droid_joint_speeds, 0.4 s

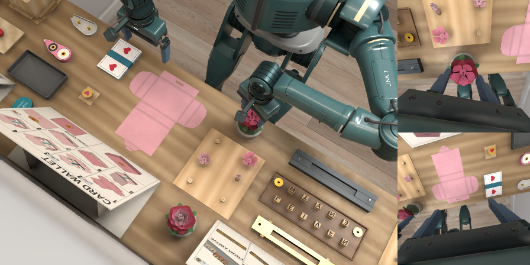R joints 86 48 -59 119 -78 115 -107, 367 -198 251, 0 0 -100, 0 -100 0, 110. L joints 96 39 -99 132 -90 83 -106, 312 113 114, 0 0 -100, -31 -95 0, 59. Torso joints 397. Base. Camera 769 217 1120, -30 -19 -94, -56 83 2

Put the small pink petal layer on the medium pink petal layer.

[0.00, 0.00, 0.00, 0.00, 0.00, 0.00, 0.00, 0.00, 0.07, 0.09, 0.08, -0.10, 0.14, 0.08, -0.32, 0.47, 0.000, 0.000, 0.000, 0.000]
